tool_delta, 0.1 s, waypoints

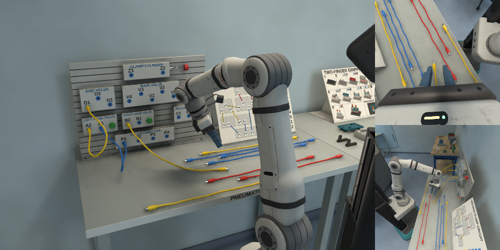R 114 473 1027, 51 86 0, 0 0 -100, 26. Base. Camera 606, 0 37 93, 100 0 0

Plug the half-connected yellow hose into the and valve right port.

R467480574505516494500 B499500500
